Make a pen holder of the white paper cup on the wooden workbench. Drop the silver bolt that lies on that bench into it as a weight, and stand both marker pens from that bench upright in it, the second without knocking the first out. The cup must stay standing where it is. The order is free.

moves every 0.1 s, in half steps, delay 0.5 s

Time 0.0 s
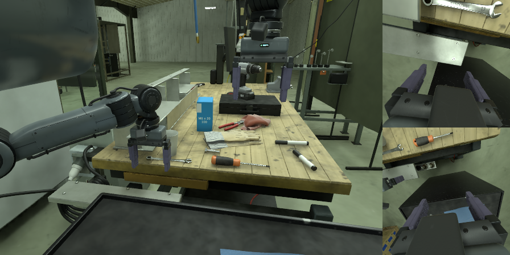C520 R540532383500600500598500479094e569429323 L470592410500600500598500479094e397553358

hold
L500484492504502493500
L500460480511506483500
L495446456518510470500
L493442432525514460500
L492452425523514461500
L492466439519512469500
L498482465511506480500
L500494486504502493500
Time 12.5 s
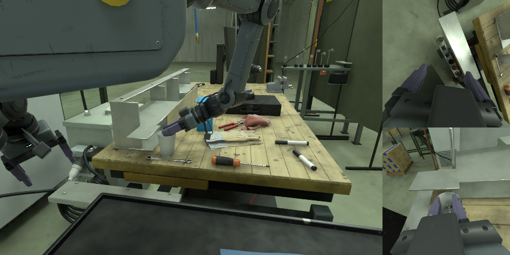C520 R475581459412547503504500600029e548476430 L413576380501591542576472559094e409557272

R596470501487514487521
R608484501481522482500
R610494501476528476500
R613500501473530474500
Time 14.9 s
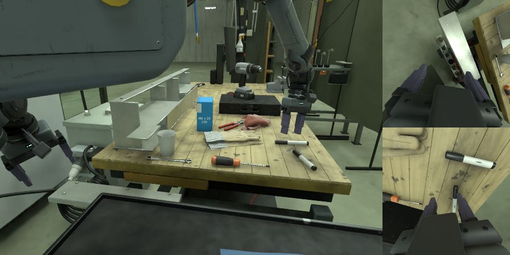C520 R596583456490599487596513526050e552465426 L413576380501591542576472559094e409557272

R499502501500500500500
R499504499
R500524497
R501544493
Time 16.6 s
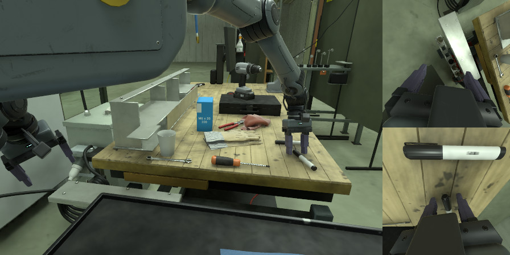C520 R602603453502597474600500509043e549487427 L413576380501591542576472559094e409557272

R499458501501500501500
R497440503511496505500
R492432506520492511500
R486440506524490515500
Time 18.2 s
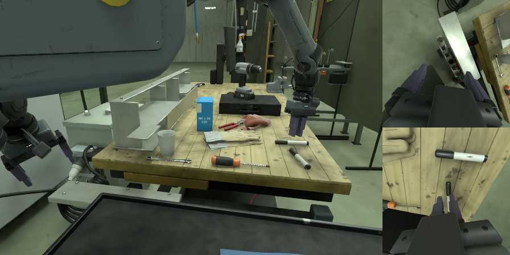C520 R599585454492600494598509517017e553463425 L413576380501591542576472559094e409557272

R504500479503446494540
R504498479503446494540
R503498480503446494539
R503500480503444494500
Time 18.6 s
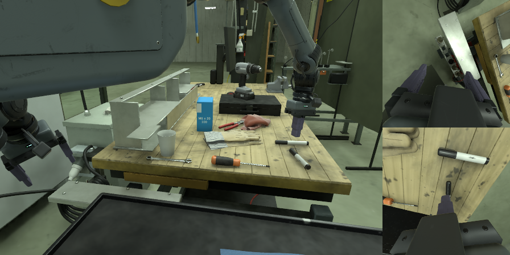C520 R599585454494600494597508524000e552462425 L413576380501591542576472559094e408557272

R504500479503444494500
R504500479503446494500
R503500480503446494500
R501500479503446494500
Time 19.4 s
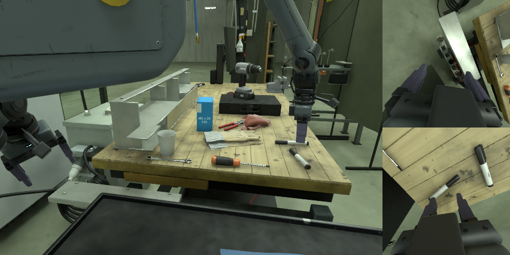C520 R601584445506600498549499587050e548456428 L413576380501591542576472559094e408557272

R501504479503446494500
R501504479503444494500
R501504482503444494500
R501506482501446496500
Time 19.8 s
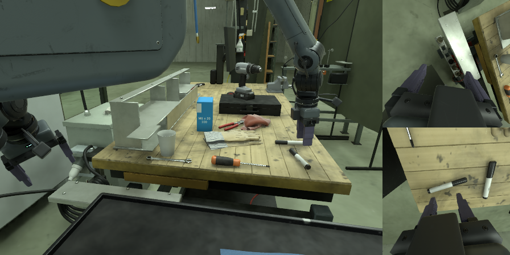C520 R601584440510599504508495600050e547455429 L413576380501591542576472559094e408557272

R500510483503446497500
R500510483504444496500
R500512483503444494500
R500516483503446494500
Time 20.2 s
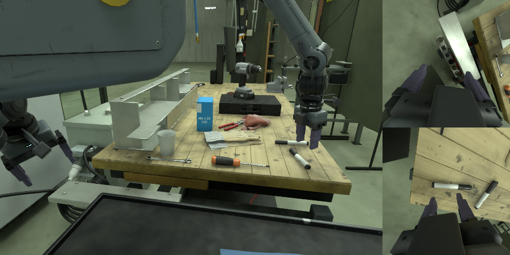C520 R602585435512599512461494592050e547457429 L413576380501591542576472559094e409557272

R497518489503446494500
R498518493503446494500
R499518496504444496500
R499518499504446496500
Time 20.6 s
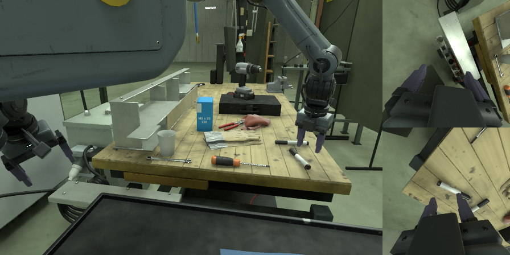C520 R602587431508598518426494567050e548462429 L413576380501591542576472559094e409557272

R499512499503458494500
R499508501501470496500
R499506501501484499500
R500502500
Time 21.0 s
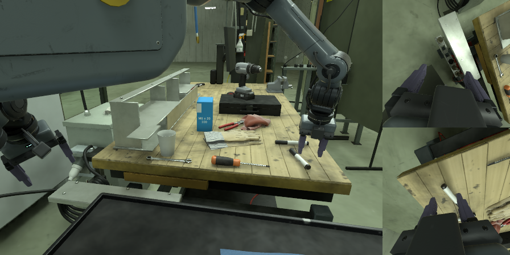C520 R601591429504597523405497531050e550468428 L413576380501591542576472559094e409557272

hold
hold
R499522507
R497544511
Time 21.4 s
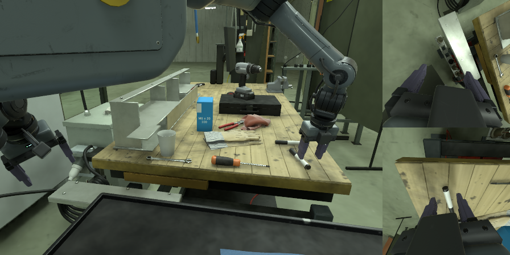C520 R601594428499597526400500497050e552474426 L413576380501591542576472559094e409557272

R497542509
R500528506500502500500
R501514504
hold
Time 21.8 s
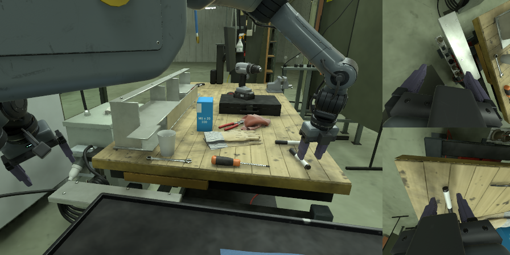C520 R601594429499597526400500496050e552474426 L413576380501591542576472559094e409557272

hold
R500500500500500500460
R500500500500500500460
R499500499500500500460
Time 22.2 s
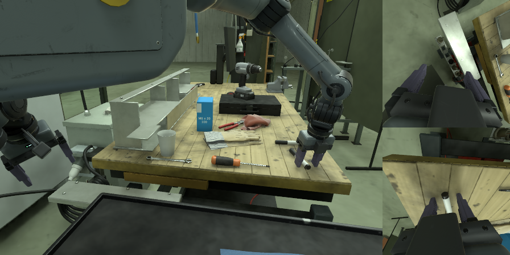C520 R601602431499597526400500496050e553480425 L413576380501591542576472559094e409557272

hold
R500500500500500500460
R501500501500500500469
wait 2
R500498500
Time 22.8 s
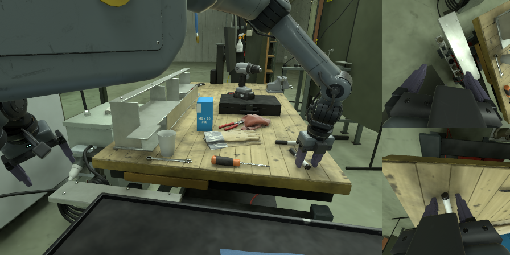C520 R601603430499597526400500496038e553480425 L413576380501591542576472559094e409557272

R500480500
R499458499497500500500
R496440499489504506500
R491432497480510512500
R486440497476512513500
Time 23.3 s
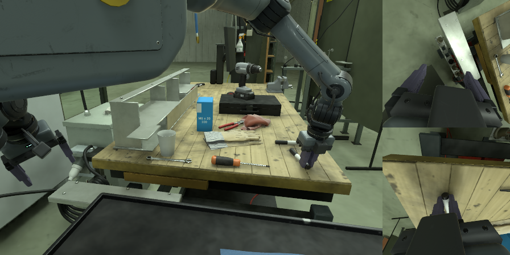C520 R601603431499597526400500496015e553480425 L413576380501591542576472559094e409557272

R483456497476512513500
R489476497483508509500
hold
hold
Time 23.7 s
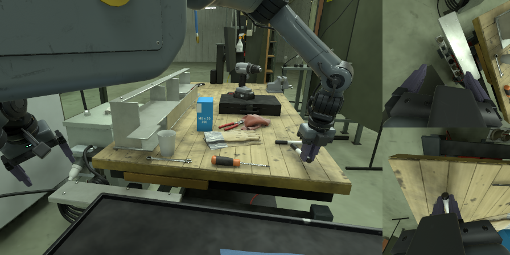C520 R601596430499597524400499497015e551473427 L413576380501591542576472559094e409557272

hold
R489484503494504503500
R473464505487506507500
R455448506480510512500
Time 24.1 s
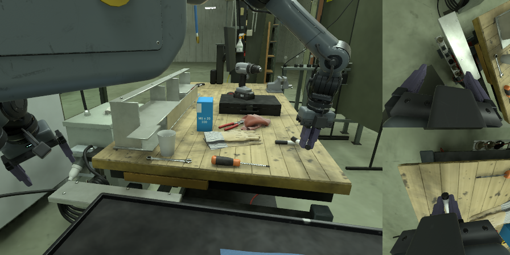C520 R598584430491599507401491507015e548465429 L413576380501591542576472559094e408557272

R439440508475512515500
R422438511471514516500
R410440515471514516500
R404446516471514516500
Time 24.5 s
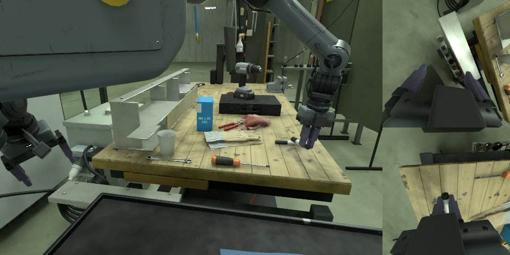C520 R597584429490599506401490507015e548463429 L413576380501591542576472559094e409557272

R400450517471514516500
R398456518471514516500
R397460520472514517500
R394466520472514517500
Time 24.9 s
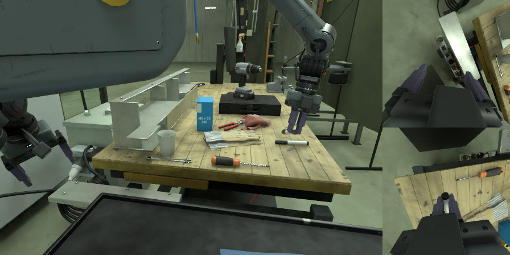C520 R586572431482598492403483518015e541450432 L413576380501591542576472559094e408557272

R393470521472514515500
R393472521472514515500
R393474521473512516500
R393478521473512516500
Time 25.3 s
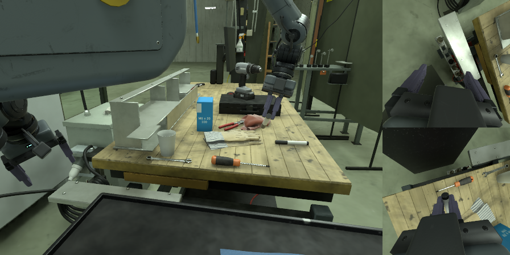C520 R562559435467590471409478534015e533439433 L413576380501591542576472559094e408557272

R391482523471514516500
R393486524471514516500
R393488524473514516500
R391492523473514516500
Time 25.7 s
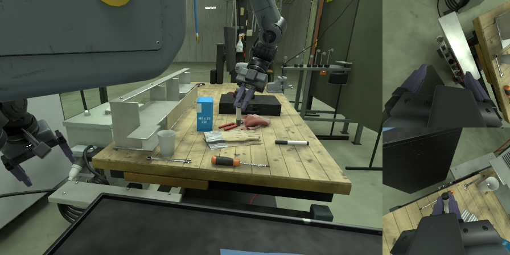C520 R541553439455579459415477547015e531434431 L413576380501591542576472559094e408557272

R394496523472514515500
R404500521472514515500
R417502520475514515500
R438504515480512512500
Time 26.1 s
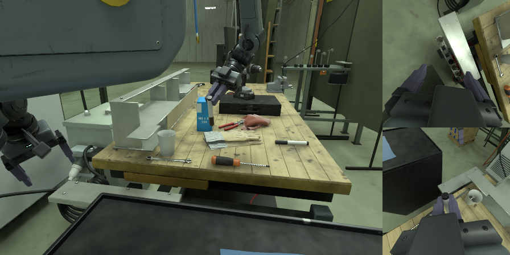C520 R514548444441561447424480562015e537438430 L413576380501591542576472559094e408557272

R459506510486510509500
R477504506493506504500
hold
R500500500500500500500
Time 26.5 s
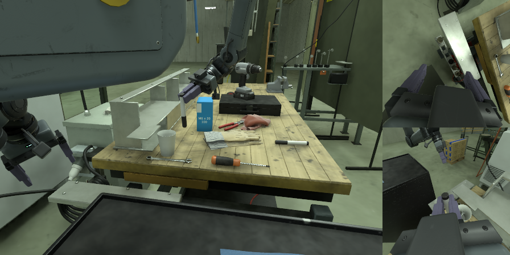C520 R491547449429541443433487573015e544452430 L413576380501591542576472559094e408557272

hold
R500500500
R493500502
R486502503
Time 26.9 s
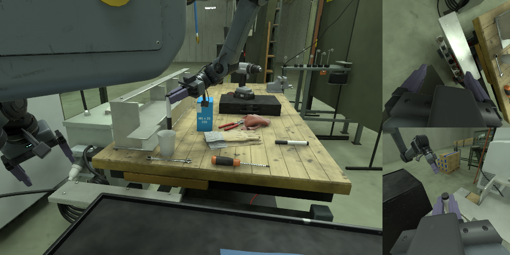C520 R481548451423530443439491579015e547463430 L413576380501591542576472559094e409557272

R489516503
R496534501
R499548501
R499556501
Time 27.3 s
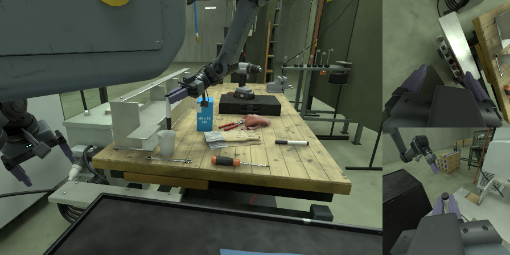C520 R481548452423530444439491579015e547463430 L413576380501591542576472559094e409557272

R499546501
R500534503
R500526503
R501528501
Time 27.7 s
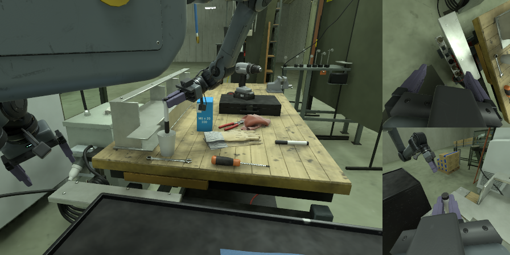C520 R479553452423530443439491579015e546466431 L413576380501591542576472559094e408557272

R501526501
R500524500e490536502
R500526500e485536507
R497526500
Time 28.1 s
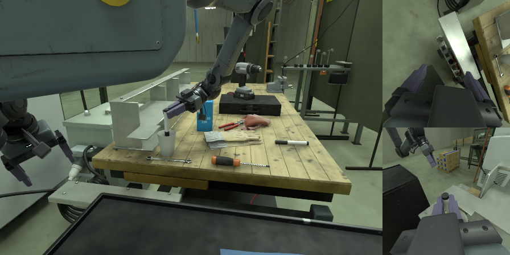C520 R478562453423530444439491579015e545475432 L413576380501591542576472559094e408557272

R499522499
R500516500500500500519
hold
hold
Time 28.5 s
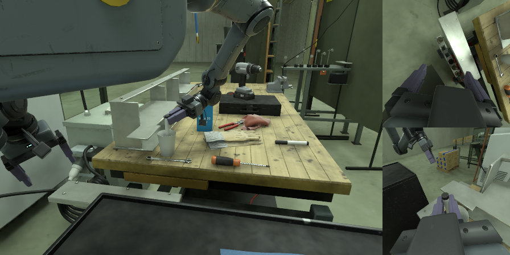C520 R479568453423530444439491579015e544482432 L413576380501591542576472559094e408557272

hold
hold
hold
hold
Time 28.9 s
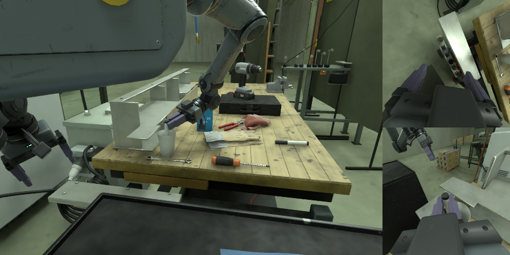C520 R478573453423530444439491579015e541487434 L413576380501591542576472559094e408557272

hold
hold
hold
hold
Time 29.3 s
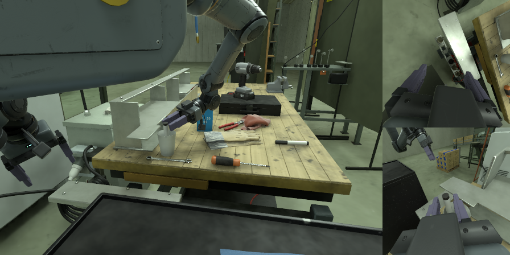C520 R478573453423530444439491579034e541487434 L413576380501591542576472559094e409557272

hold
hold
hold
hold
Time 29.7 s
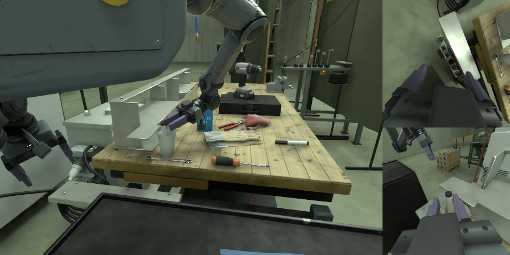C520 R478573453423530444439491579034e541487434 L413576380501591542576472559094e409557272

R510482507
R520466514
R520466514
R511476508
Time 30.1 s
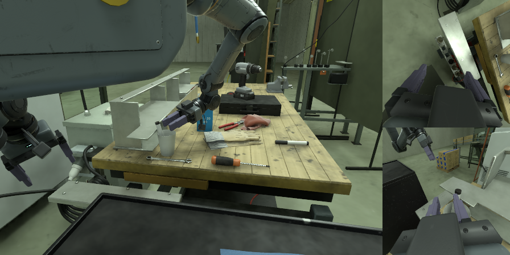C520 R478573453423530444439491579034e541487434 L413576380501591542576472559094e409557272

R507482504
R507482504
R509482506
R509482506
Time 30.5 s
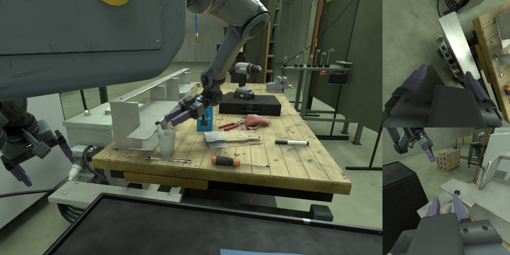C520 R481568455423530444439491579034e542484433 L413576380501591542576472559094e409557272

R507482504e499496504
R509486503e492504506
R506482506e487506510
R501462501e493496507
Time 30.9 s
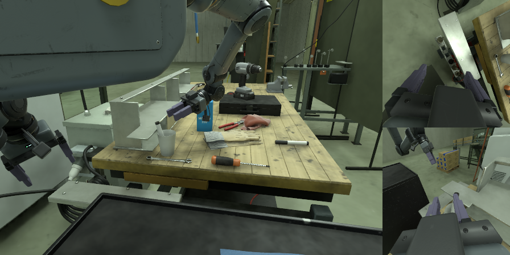C520 R483564456423530444439491579034e543481433 L413576380501591542576472559094e409557272

R496432499499498499536e501484501
R494428494e507482496
R493444493e507486496
R496468493499498501500e506492497
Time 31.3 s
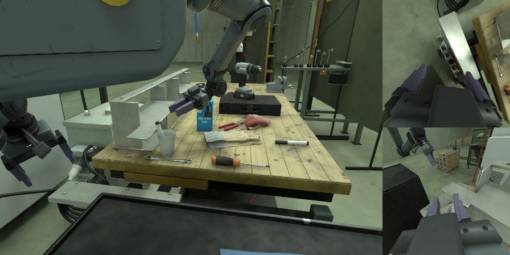C520 R485560457423530444439491579034e543480434 L413576380501591542576472559094e409557272

hold
R497498497
hold
hold
